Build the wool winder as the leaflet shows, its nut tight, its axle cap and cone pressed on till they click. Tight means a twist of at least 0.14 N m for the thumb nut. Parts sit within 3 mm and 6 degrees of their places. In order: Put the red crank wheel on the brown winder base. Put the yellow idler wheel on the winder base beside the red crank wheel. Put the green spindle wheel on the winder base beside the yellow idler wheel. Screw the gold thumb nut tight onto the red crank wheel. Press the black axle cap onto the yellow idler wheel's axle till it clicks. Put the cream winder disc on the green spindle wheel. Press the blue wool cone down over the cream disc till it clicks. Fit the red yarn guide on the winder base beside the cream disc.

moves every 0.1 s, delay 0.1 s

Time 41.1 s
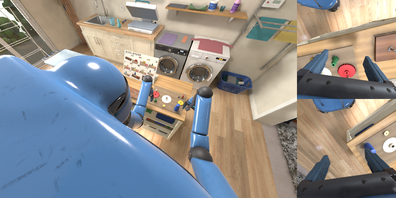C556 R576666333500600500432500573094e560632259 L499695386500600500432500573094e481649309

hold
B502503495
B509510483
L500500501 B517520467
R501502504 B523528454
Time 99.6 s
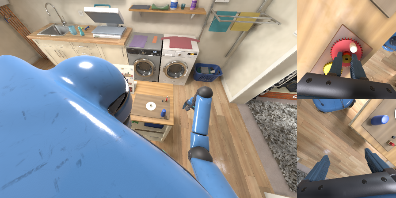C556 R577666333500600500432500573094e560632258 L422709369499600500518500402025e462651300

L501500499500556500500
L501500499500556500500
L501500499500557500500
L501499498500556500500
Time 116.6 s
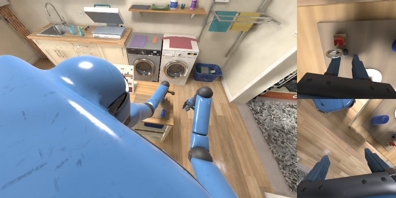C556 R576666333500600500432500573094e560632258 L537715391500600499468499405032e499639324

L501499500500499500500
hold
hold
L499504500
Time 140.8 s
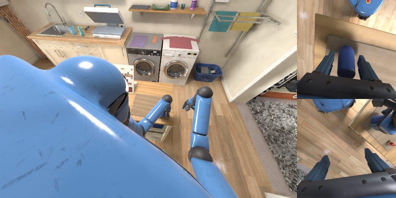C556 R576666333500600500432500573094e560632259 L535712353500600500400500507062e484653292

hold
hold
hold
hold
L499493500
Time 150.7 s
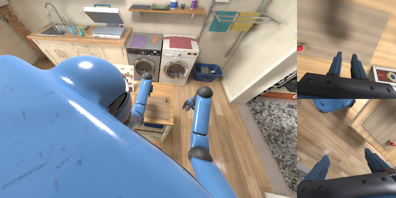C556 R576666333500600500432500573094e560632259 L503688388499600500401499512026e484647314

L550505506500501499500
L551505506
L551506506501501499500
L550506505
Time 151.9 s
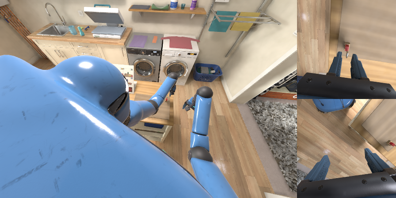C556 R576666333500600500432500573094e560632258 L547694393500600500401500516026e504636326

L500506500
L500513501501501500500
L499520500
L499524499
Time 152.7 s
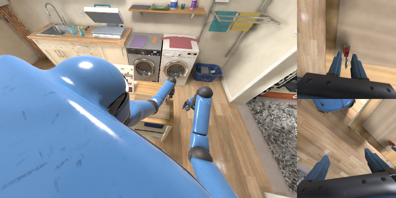C556 R576666333500600500432500573094e560632258 L547705393500600500401500517026e504636326

hold
L500499500500500500474
hold
hold
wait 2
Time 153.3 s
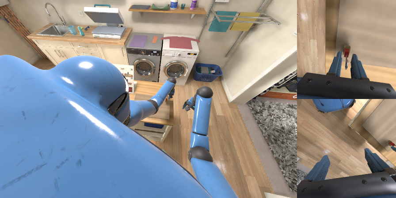C556 R576666333500600500432500573094e560632258 L547706393500600500401500517012e504636326

hold
hold
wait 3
L500493500
L500484500
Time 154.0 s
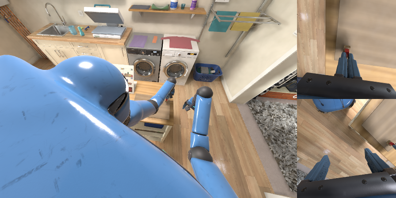C556 R576666333500600500432500573094e560632258 L547706393500600500401500517006e504636326

L498471500
L494463501
L483472504
L471486508
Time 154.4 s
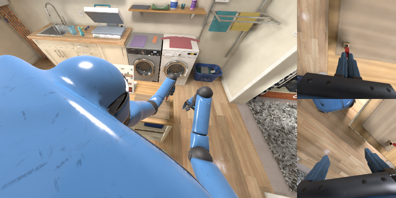C556 R576666333500600500432500573094e560632258 L546694393500600501401500517006e503637325

L461500512
L455509514
L451510513
L449505512
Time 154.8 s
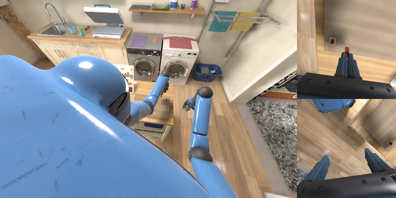C556 R576666333500600500432500573094e560632259 L530692398500600500401500517006e496639326

L448501511
L448498509
L448495508
L448496507
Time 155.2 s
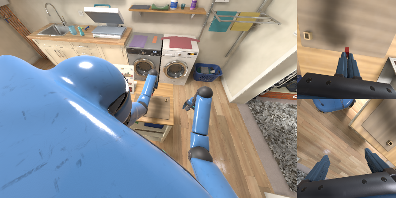C556 R576666333500600500432500573094e560632259 L504693403500600500401500517006e484641326

L448496505
L448496504
L448496503
L448496501
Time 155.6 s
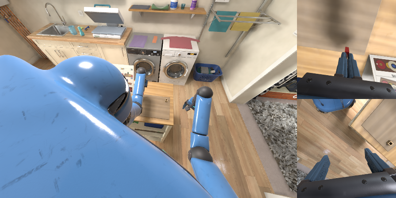C556 R576666333500600500432500573094e560632258 L483692405500600500401500517006e477642326

L448496499
L449496498
L448496496
L448496494
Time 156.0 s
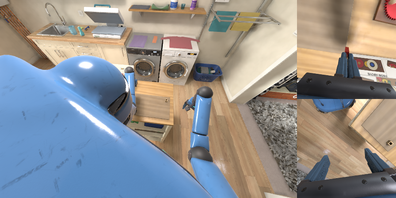C556 R576666333500600500432500573094e560632259 L457690405500600501401500517006e466641326

L448497492
L448497491
L449497489
L449496488
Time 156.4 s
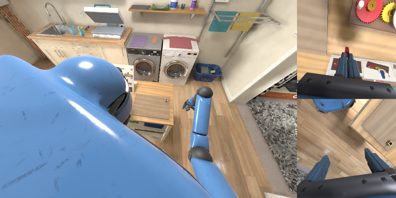C556 R576666333500600500432500573094e560632258 L437689402500600500401500517006e460640326

L449496487
L450496485
L450496483
L451496482
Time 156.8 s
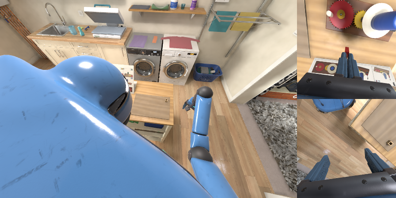C556 R576666333500600500432500573094e560632258 L411687395500600501401500517006e448638325

L452497481
L453497480
L454501479
L456507478
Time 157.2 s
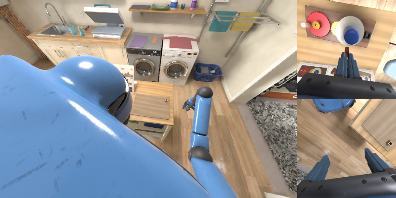C556 R576666333500600500432500573094e560632258 L392686387500600501401500517006e440635324

L462512481
L471515485
L484514492
L494512497
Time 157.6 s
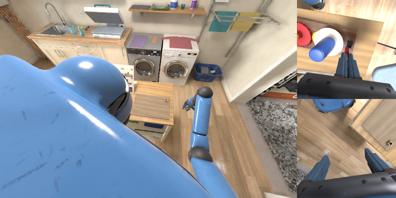C556 R577666333500600500432500573094e560632259 L375691379500600500401500517006e432632322

L499506500500501500500
hold
L500499500
hold
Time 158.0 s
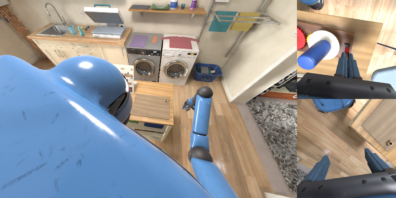C556 R576666333500600500432500573094e560632258 L374694378500600500402500518006e430631322

L500500499
L500502499499500501500
L500505499498500501500
L501505500
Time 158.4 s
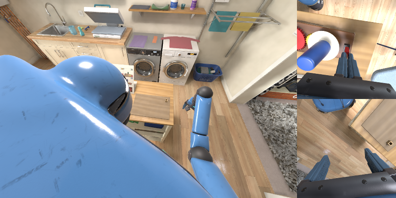C556 R577666333500600500432500573094e560632259 L374695378500600499402500518006e431631322

L501505500
L500505500
L500506499
L500508499
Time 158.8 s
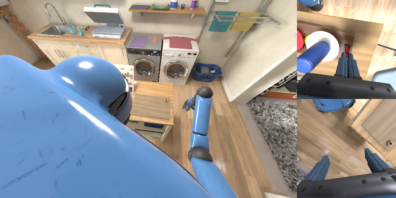C556 R576666333500600501432499573094e560632259 L373697378499600499402500518006e430631323

L500500500
hold
hold
hold
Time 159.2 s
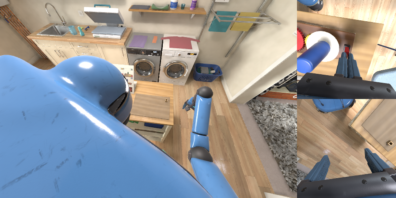C556 R577666332500600500432500573094e560632258 L374697378500600498402500518006e431631323

hold
hold
L500496498
L500494499
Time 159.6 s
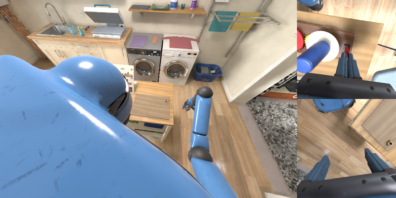C556 R576666333500600500432500573094e560632259 L374696378500600499402500518006e430631323

L500494500
L500495500
L500497500
hold
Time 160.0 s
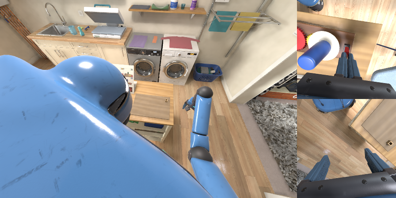C556 R577666333500600500432500573094e560632258 L374694378500600499402500518006e431631322

hold
hold
L500501500
L500503500
L500504500500500501500
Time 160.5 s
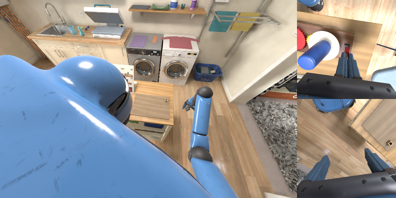C556 R576666333500600500432500573094e560632259 L374695378500600499402500518006e431631323

L500505500
L500505500
L500505500
L500505500
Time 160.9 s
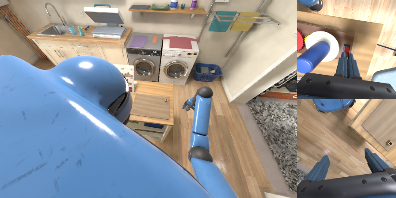C556 R576666333500600500432500573094e560632259 L374697378499600498402499518006e431631323

L500508499
L500500500
hold
hold
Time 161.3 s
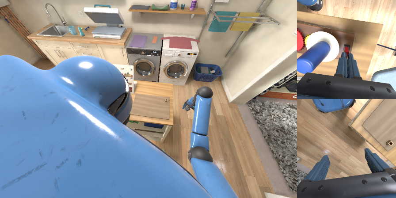C556 R576666333500600501432499573094e560632259 L373696378499600499402499518006e430631323

hold
hold
hold
L500498499
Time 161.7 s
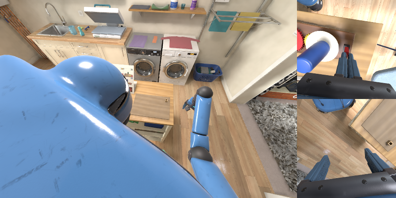C556 R576666333500600500432500573094e560632259 L374697378499600499402499518006e431631323

L500495500
L499494500
L500495500
hold
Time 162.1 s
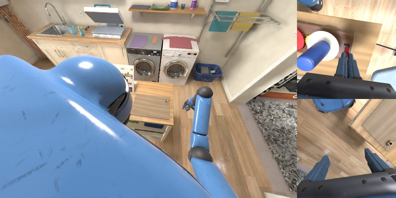C556 R577666333500600500432500573094e560632258 L374695378499600499402499518006e431631322

hold
hold
hold
L499501500
L500502500
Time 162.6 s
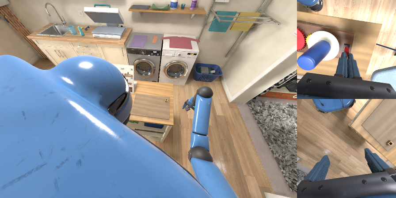C556 R576666333500600500432500573094e560632259 L374695378499600499402499518006e431631323

L500504500
L500505500
L500505500
L501505499
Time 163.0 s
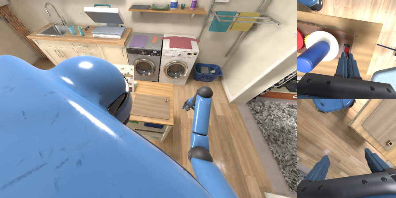C556 R576666333500600500432500573094e560632259 L374696378499600499402499518006e431631323

L501506499
L500500500
hold
hold
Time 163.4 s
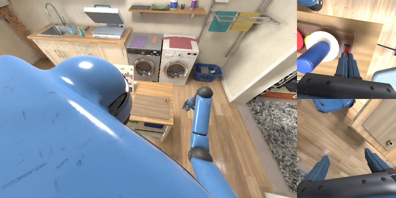C556 R576666333500600500432500573094e560632259 L373697378499600499402499518006e431631323

hold
hold
hold
hold
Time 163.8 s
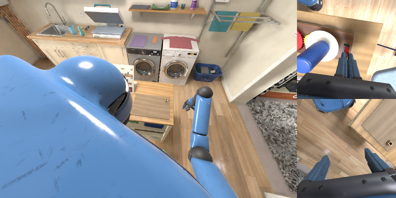C556 R577666332500600500432500573094e560632258 L374697378499600499402499518006e431631323

L500501499
L500502499
L500504499
L500504499
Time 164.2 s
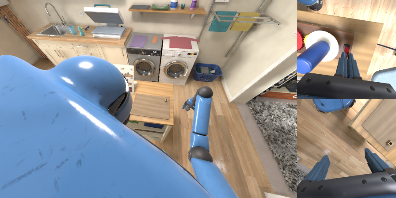C556 R576666333500600500432500573094e560632258 L373697378499600499402499518006e431631323

hold
L500501498
L500501498
L500502498
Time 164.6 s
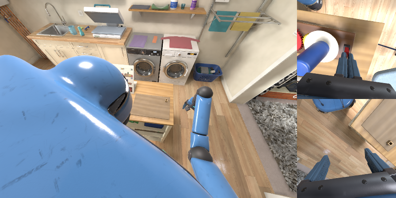C556 R576666332500600500432500573094e560632258 L374698378499600499402499518006e431631323

L500503498
L500503498
L500503498
hold
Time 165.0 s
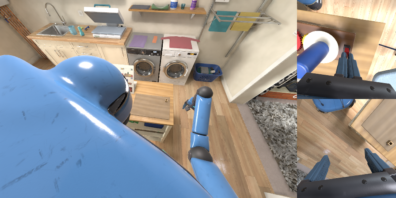C556 R576666332500600500432500573094e560632258 L374700378499600500402499518006e431631322

L500501498
L500502498
L500503498
hold
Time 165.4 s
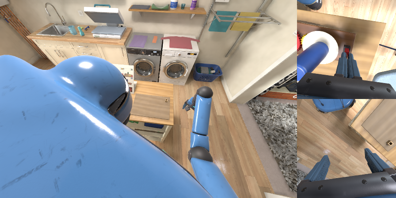C556 R576666332500600500432500573094e560632258 L374701378499600500402499518006e431631323

L499502498
L499502498
L499502498499499500500
hold
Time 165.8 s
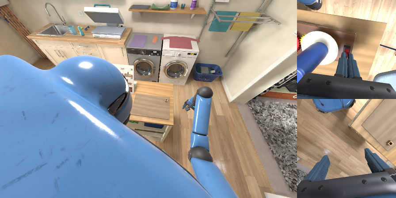C556 R576666332500600500432500573094e560632258 L374701378499600500402499517006e430631323

L500502498499500500500
hold
L500503498
hold
L500504498
hold
L499504499
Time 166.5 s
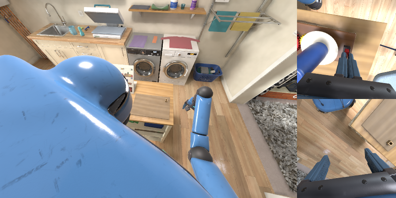C556 R576666333500600500432500573094e560632259 L373702378499600500401499517006e430630323

L500504499
L502504499
L502503498
L501504497
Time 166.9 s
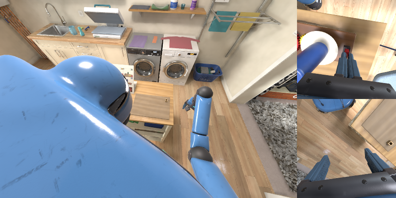C556 R576666333500600500432500573094e560632259 L374702379499600500401499517006e430630323

hold
hold
L499503497
L499504497
L499504498
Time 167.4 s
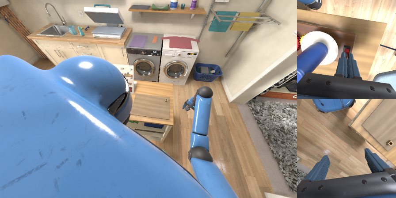C556 R576666333500600500432500573094e560632259 L373702378499600500402499517006e430631323

L499504499
L499504499
L499504500
L500504500
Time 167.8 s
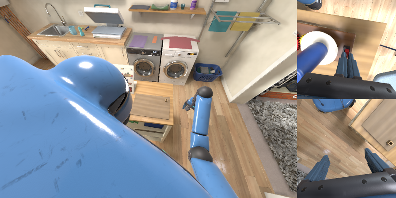C556 R576666333500600501432499573094e560632259 L373702379499600500402499517006e429630324

L501504501
L502504501
L502503501
L503504501
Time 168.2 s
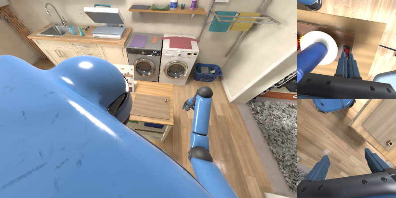C556 R576666333500600501432499573094e560632259 L373702379499600499401499517006e430630324

L504504501
L504503500
hold
L501504500
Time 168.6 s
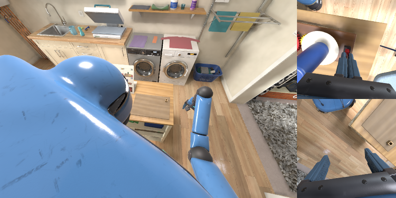C556 R576666333500600501432500573094e560632259 L374702379498600499402499517006e431631324

L500504499
L500504498
L500504498
L499504497
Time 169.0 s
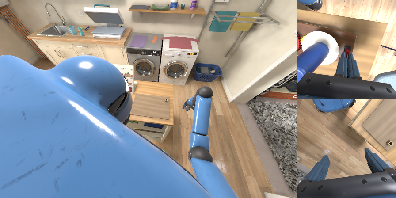C556 R576666333500600501432499573094e560632259 L374702378499600499401499517006e430631323

L498504497
L497504497
hold
L498504496
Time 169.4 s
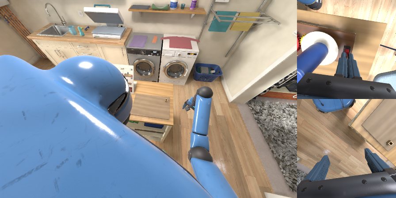C556 R576666333500600500432500573094e560632259 L373702378499600500402499517006e430630323

hold
L498504497
hold
L499504498
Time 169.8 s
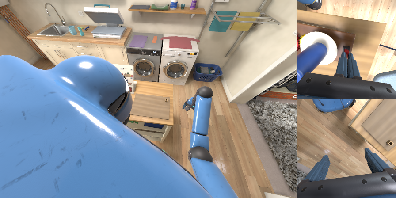C556 R576666333500600500432500573094e560632259 L372702378499600500402499517006e429630323

L499504499
hold
L499503500
L499504501
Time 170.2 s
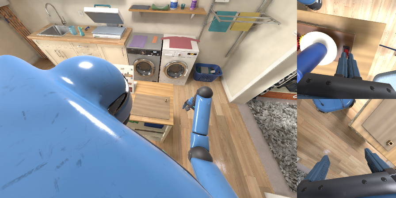C556 R576666333500600501432499573094e560632259 L373702378499600499402499517006e429630324

L500504502
L501504502
L501503503
L502504504
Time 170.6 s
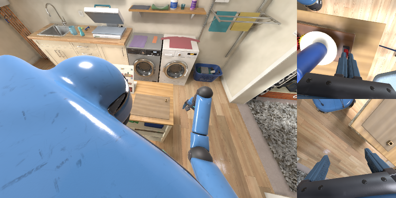C556 R576666333500600501432499573094e560632259 L373702379499600498401499517006e429629325

L503504504
L504504504
L504504504
L505504505
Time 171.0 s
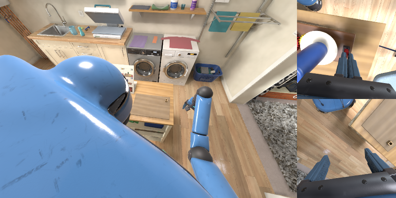C555 R576665333500600501432499573094e560632259 L374702379498600498401499517006e430629325

L504504504
L503503503
hold
L501504501
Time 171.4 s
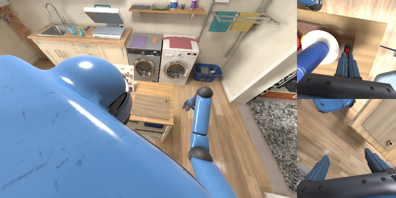C556 R576666333500600501432499573094e560632259 L374702379498600498401499517006e430630325

L501504500
L502503500
L502503499
L501504498
